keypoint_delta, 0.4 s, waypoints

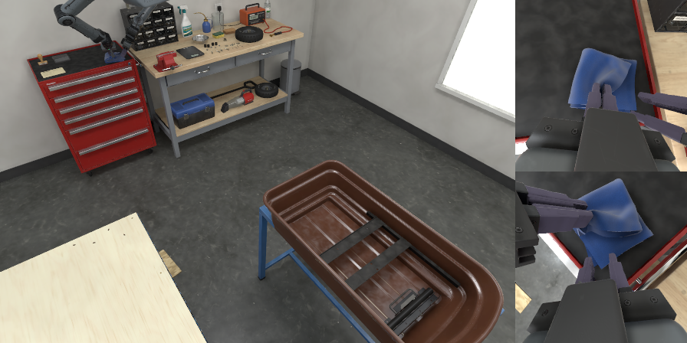R -1017 1043 2455, -56 83 -1, -3 0 100, 28. L -1100 1026 2434, -25 74 63, 93 0 37, 7. Base. Camera 2049, 0 68 74, 100 0 0

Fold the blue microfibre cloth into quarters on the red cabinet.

R496507496 L500500500496499498504499502 B500500500
